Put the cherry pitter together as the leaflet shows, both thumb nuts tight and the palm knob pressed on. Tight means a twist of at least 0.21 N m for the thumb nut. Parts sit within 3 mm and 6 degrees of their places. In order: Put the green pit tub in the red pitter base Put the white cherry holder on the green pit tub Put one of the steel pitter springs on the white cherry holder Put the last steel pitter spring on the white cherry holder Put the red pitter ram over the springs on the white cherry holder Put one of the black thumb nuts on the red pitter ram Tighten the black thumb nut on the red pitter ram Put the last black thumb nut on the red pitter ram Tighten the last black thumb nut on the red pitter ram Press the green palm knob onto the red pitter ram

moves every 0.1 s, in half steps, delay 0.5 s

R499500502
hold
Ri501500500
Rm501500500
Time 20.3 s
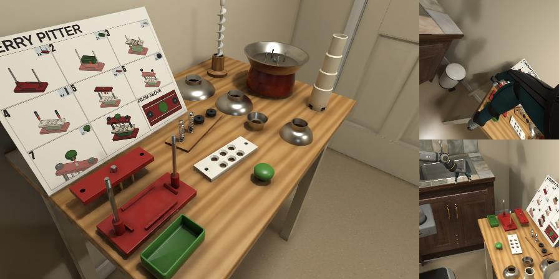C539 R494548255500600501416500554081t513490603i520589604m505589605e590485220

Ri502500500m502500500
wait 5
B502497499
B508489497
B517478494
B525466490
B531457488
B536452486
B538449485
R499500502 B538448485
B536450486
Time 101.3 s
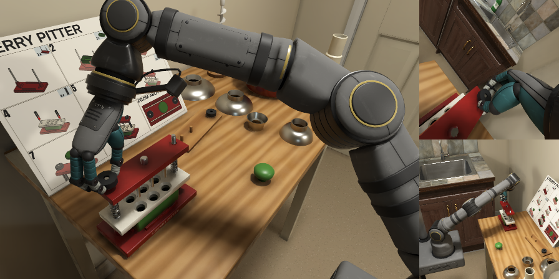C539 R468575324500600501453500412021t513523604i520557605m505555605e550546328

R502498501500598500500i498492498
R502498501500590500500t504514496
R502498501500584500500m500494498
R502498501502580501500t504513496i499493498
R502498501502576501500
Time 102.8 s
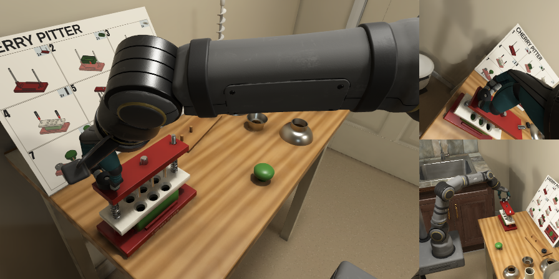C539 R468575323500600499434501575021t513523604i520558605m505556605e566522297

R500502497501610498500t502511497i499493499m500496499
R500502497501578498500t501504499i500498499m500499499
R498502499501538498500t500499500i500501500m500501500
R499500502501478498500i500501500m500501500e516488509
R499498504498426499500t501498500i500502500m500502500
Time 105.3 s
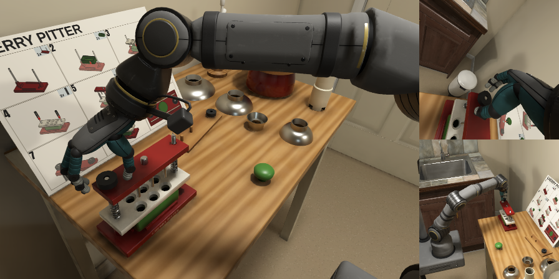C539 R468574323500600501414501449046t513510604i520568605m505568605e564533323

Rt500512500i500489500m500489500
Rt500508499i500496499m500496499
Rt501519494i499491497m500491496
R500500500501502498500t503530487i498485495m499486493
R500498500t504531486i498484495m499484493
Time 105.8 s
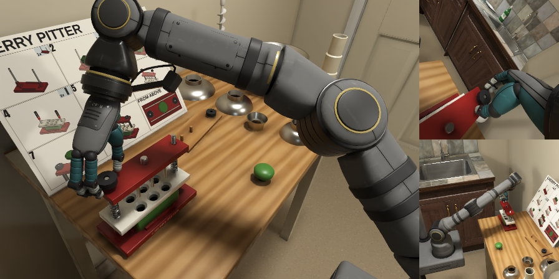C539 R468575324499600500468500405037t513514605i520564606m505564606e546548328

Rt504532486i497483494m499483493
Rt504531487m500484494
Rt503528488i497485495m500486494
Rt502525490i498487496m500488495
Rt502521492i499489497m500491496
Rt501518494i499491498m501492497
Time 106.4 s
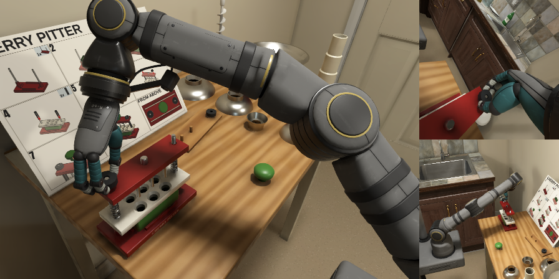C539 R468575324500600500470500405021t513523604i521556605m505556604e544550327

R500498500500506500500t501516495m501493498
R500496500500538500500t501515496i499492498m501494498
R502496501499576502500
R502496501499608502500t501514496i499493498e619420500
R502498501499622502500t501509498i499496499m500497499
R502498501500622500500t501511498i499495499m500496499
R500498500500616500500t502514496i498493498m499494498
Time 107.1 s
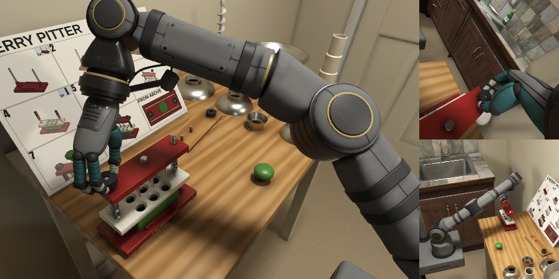C539 R468575324500600500465500406022t513521604i520556605m505556605e545549328

R500498500499608502500t503518495i498492498m499492497
R500498500499600502500t504517495
R499496502500592503500m500493497
R499496502500586500500
R499496502502580501500
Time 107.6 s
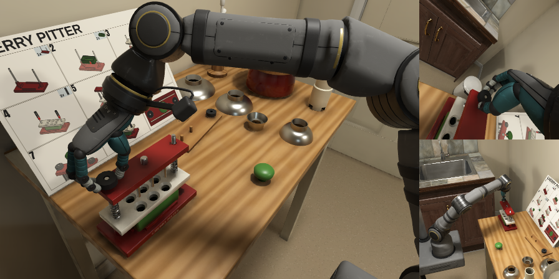C539 R468575323500600501408501460023t511521604i520556605m506556605e566531321

R500498500500580500500
R500498500502580501500
R500498500500584500500
R500498500501590498500
R500498500501598498500
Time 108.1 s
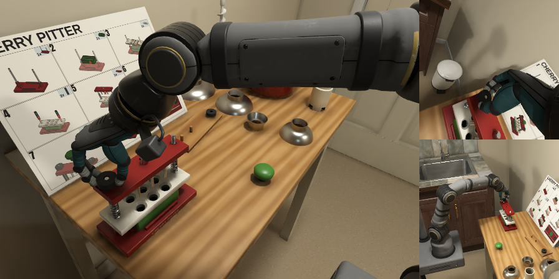C539 R468575323500600500403500526022t512522604i520556605m505556605e569522301

R500498500503608500500
R500498500503618500500
R500500500503626500500
R500500500501632498500t504517495i499491497
R500500500501628498500e376582507
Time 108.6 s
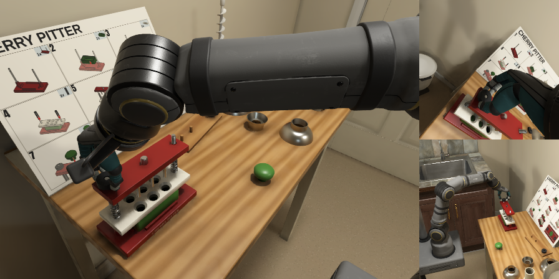C539 R468575323501600499436501577022t512522604i520557605m505556605e564523298

R500500500501616498500t503513496i499493498m500495498
R500500500502582497500t501504499i500498500m500498500
R503500500501540498500t500499500i500501500m500501500
R502498501501480498500t501499500i500502500m500501500
R502498501500428500500t501498500i499502500m500502500
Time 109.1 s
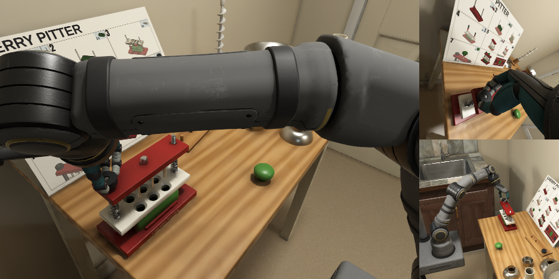C539 R467575323500600499519501598022t512522604i520556605m505556605e544533301

R502498501500390500500t501498500i499503500m500502500
R503498500500370500500t501494500i500505500m500506500
R503498500500366500500t501489500i500509500m500510500
R501498498500368500500t501491500
R500496500502376501500t500495500e590464482
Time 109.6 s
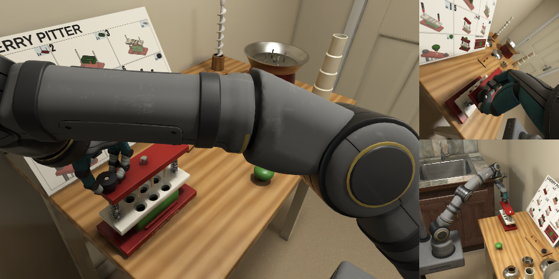C539 R467575323500600500543500590025t511520604i520558605m505557605e535540300

R499496502502382501500
R498494503500390503500
R498494503499396502500
R498496503499400502500
R498498503499400502500
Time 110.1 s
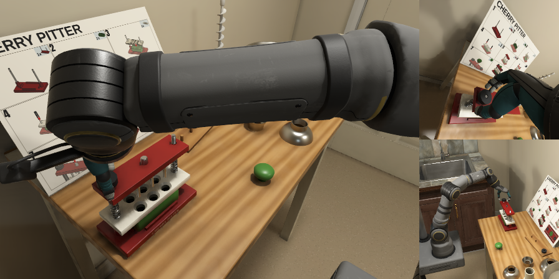C539 R467575322501600500448501585045t513510604i519567605m505568605e562524299

R499498502499398502500e506522584
R500496503499396502500
R500496503499390502500
R502496504497382500500
R500500503497374500500
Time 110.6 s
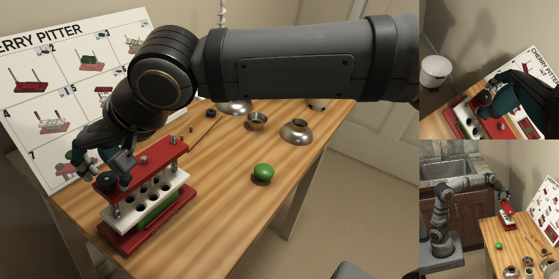C539 R468575323501600501404501526046t512510604i519568605m505569605e569522301

R500502503497370500500
R500504503497372500500
R500504503498382499500t500504500i501497500m500497500
R502504501500418497500t500509500i501492500m500492500
Rt500512500i500488500m500488500
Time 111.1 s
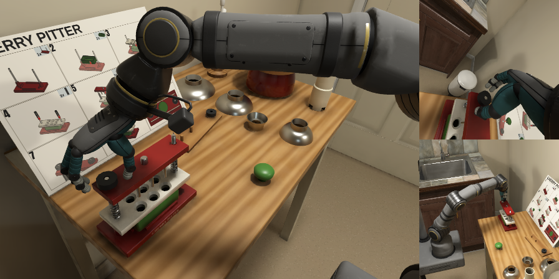C539 R468574323500600501414501448046t512510604i519568605m505569605e564534323

R503502500t500506500i500494500m500494500
Rt501509499i499496499m500496499
Rt502520494i499491498m500492497
R500500500500502500500t504531487i498485495m500486494
Rt504532486i498484495m500486494
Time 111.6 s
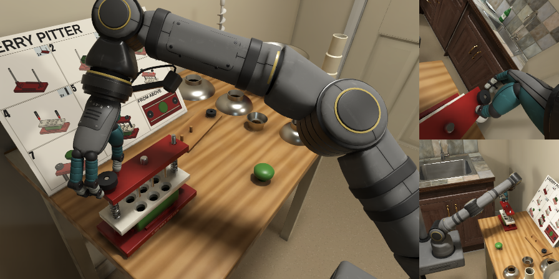C539 R468575324499600500470500405033t512517604i520561605m505562605e544550327

Rt504532486i498483495m499484494
hold
Rt503530487i498484495m499485495
Rt503528488i498487495m500488495
Rt502524491i498489496m501491496
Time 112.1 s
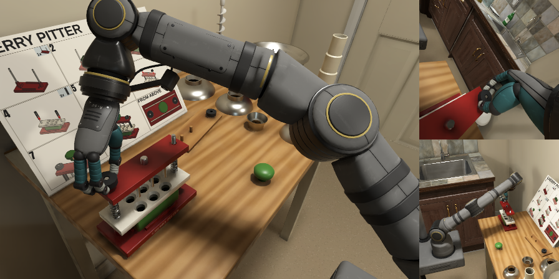C539 R468575324500600500470500404021t513523604i520557605m505557604e544550327

R500500500500520500500t501519494i498492498m501493498
R498498499500556500500t501517495i499493498m501494498
R498498499500594500500t501516495e606432511
R498500499499616502500i499493498
R501500498499624502500t501516495m500494498
R500500500499620502500
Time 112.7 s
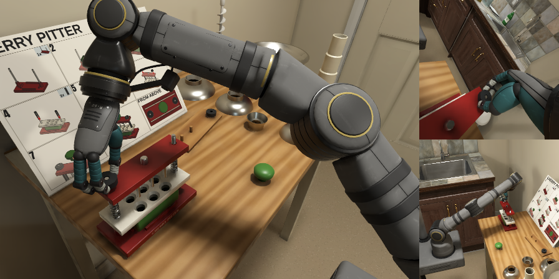C539 R468575324500600500469500405022t513522604i520556605m505557604e544549328

R498500499499612502500t501518494i498493498m500493497
R497498500499604502500t502520494i498492498m500492497
R497498500500594500500t503521494i498491498m500491497
R499498502500588500500t504523492i499491497
R499498502500582500500m499490496
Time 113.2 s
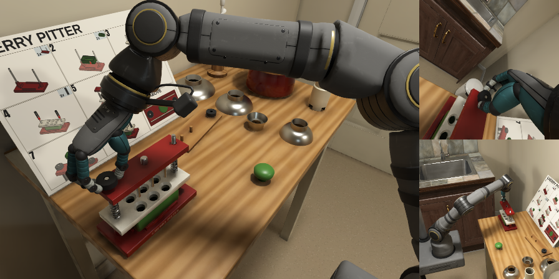C539 R468575323500600501412500453022t512522604i520556605m505557605e565533323

R499498502502580501500t503521493m499491497
R499498502502580501500
R499498502502582501500
R500500500500588500500
R500500500500594500500
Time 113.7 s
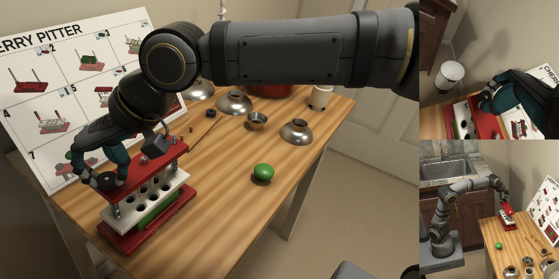C539 R468575323501600500401501514022t512522604i520556605m506557605e569523306

R500500500500602500500t503519494i498492498
R500500500500612500500
R500500500501622498500
R500500500501630498500
R500502500501630498500e377576509
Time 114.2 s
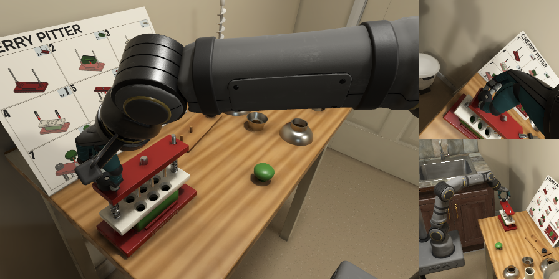C539 R467575322500600500426500567022t512523604i520556605m505557605e567522297

R502502501501626498500
R503502500501600498500t501509498i500495499m500495499
R503502500502562497500t501500500i501500500m500499500
R503500500500508497500t500499500i500501500m500501500
R500500500500452497500t500499500i499502500m500502500
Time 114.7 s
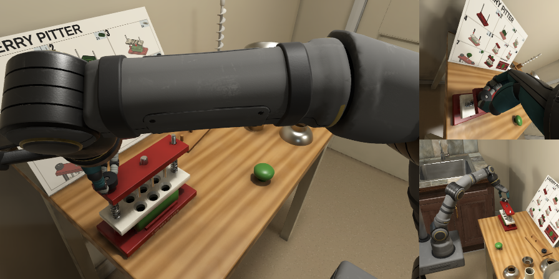C539 R467575323500600499500501600022t513523604i520557605m505557605e551528300

R502498501498406499500t500498500i499502500m500502500
R503498500500378500500t500497500i500503500m500503500e617418509
R504498501500368500500t500490500i500509500m500508500
R503498500500366500500t499487500m500508500
R502498501500370500500t500491500i500507500
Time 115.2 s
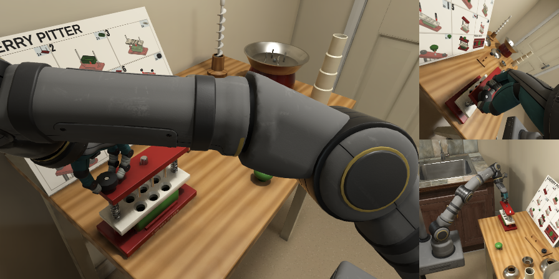C539 R466575323500600500548500588025t513521604i520558605m505559605e534541300

R500496500499378502500t500496500
R499496502500386503500
R498494503500392503500t500501500
R498496503500398503500
R498496503499400502500e515506543
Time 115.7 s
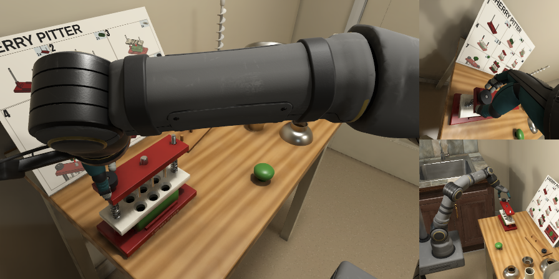C539 R467575322501600500464501593043t513511604i520566605m505567605e555526301

R498498503499400502500
R498496503499398502500
R500496503498392503500
R500496503497386500500
R502498504497378500500
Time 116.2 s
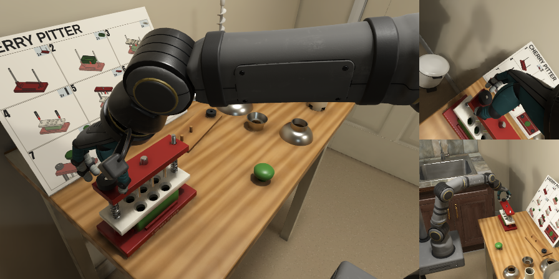C539 R468575322501600501406501533046t513510604i520568605m505568605e569522299

R502500504497372500500
R502502504497370500500
R500504503497374500500
R500504503498398499500t500506500i500494500m501494500
R502506501t500512500i500489500m501489500
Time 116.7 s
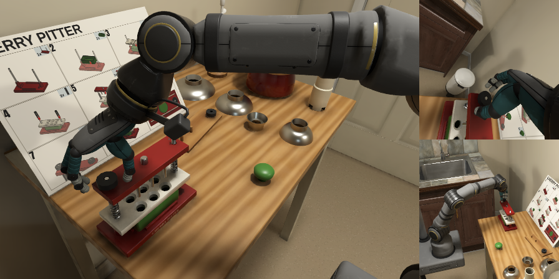C539 R468575323500600501410501457046t513510604i520568605m505568605e565531321

Rt500512500i500488500m500488500
Rt500503500i500499500m500498500
Rt501513497i499494499m499494498
Rt502524492i499490497m499490495
Rt503532487i498484495m499485493
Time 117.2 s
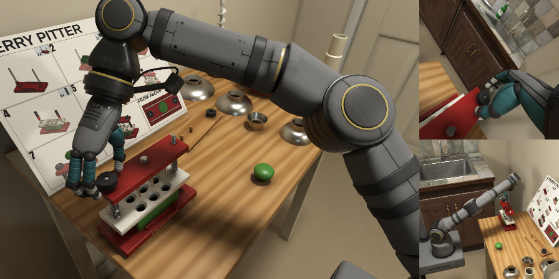C539 R468575324499600500465499406041t513512604i520566605m505566605e548547328

Rt503531486m500486494
Rt503532486i498484495m500484494
hold
Rt502530487i498485495m499485494
Rt502527489i499488496m500487495
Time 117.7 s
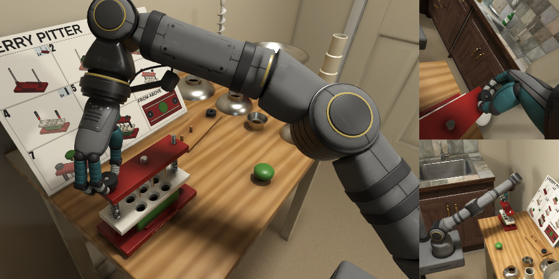C539 R468575324500600500471500404022t513522604i520556605m505556604e544550327

R498498499500506500500t501521493i499491498m500491497
R498498499500538500500t500518494i499493498m501492497e548474515
R500498497500576500500t500516495i499494498m500493497
R500498497500608500500t500514496i499495498m500494498
R500498497499622502500t500513497i499496499
R498498499499622502500m499495498
R500498500499616502500t502516495m499494498
R499498502500608500500t503517495i499496499
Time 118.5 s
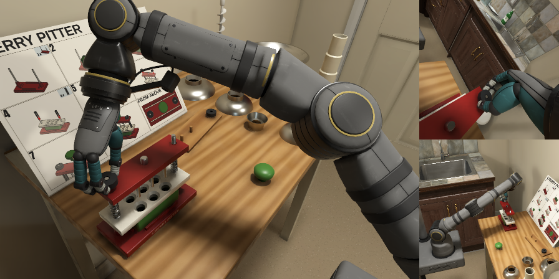C539 R468575324500600500461500408022t513522604i520555605m506556605e550546329

R499498502502600501500t503519495i499494499m500492498
R497498500502592501500t503521494i499492498m500490497
R497496500502584501500t503522493i499491497m500489496
R499498502500580500500t503520494i499492498
R499498502500578500500t503518495i499493498m500491497
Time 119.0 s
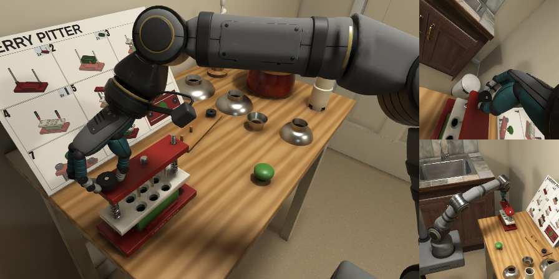C539 R468575323500600500405500468022t512521604i520555605m505556605e568528316

R499498502502580501500t503517495i499494498
R500498500502584501500t502516496m500492498
R502498501502592501500t502515496i499495499m500493498
R502500501500598500500t502514496
R500500500501608498500t502513497
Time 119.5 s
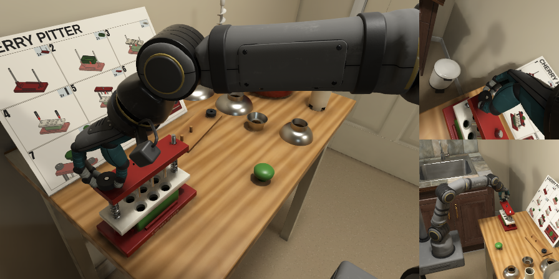C539 R468575323500600500405500531021t512522604i520555605m505556605e568522299

R500500500501616498500t502512497
R500500500501626498500t501511497e392554526
R500500500501632498500
R500500500501628498500i499494498
R501500498502616497500t501508498i499496499m500494498
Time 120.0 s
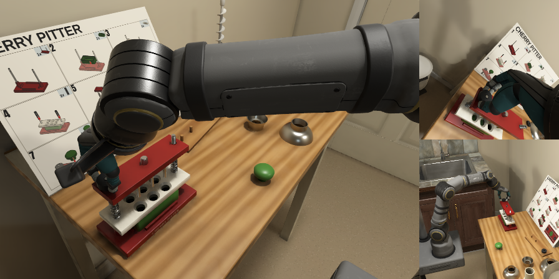C539 R467575322500600499436500577022t513523604i520556605m506557606e564522297

R502502497502582497500t501503500i500499500m500498500
R502500497502540497500t501500500i500501500m500501500
R501500498500478497500t501499500i500502500m500501500
R503500500498426499500t500498500i500502500m500502500
R503498500498388499500t500497500i500502500m500502500
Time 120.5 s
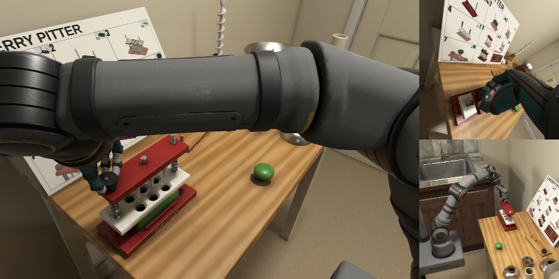C539 R466575323499600499527501596022t513522604i520556605m506557606e539536301

R503498500500372500500t500494500i500505500m500505500e622420505
R503498500500368500500t500489500i500510500m500510499
R502498501502368501500t500491500m500508499
R502496501502374501500
R499496502502382501500t499498500
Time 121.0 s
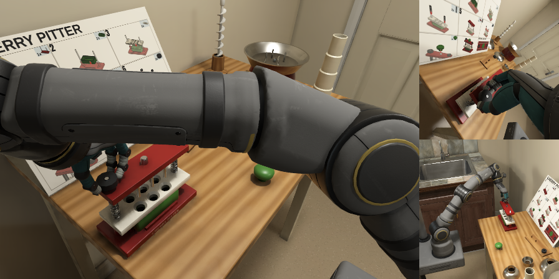C539 R466576323500600499529500596026t513520605i520558606m506559606e543533301

R498496503500390500500
R498496503499396502500
R498496503499400502500
R498496503499400502500e513512557
R498498503499400502500
